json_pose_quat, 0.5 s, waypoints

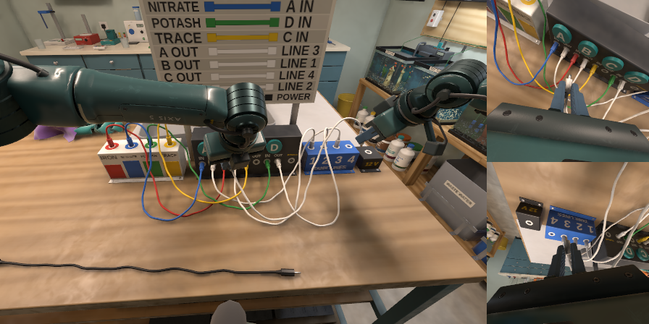R 558 -334 1012, 56 14 -82, -46 87 -17, 12. L 509 8 982, 48 15 -87, 30 -95 0, 12. Base. Camera 115 -4 1299, 78 -4 -62, -6 -100 0
{"right": {"position": [0.558, -0.334, 1.012], "rotation": [0.304, -0.254, 0.918, -0.008], "gripper": 0.012}, "left": {"position": [0.509, 0.008, 0.982], "rotation": [0.040, -0.955, -0.145, -0.257], "gripper": 0.012}, "base": [0.000, 0.000, 0.000]}

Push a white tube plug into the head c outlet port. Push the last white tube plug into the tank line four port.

{"right": {"position": [0.621, -0.368, 0.982], "rotation": [0.400, -0.143, 0.904, 0.042], "gripper": 0.000}, "left": {"position": [0.555, -0.069, 0.932], "rotation": [0.008, -0.965, -0.025, -0.262], "gripper": 0.000}, "base": [0.000, 0.001, -0.001]}
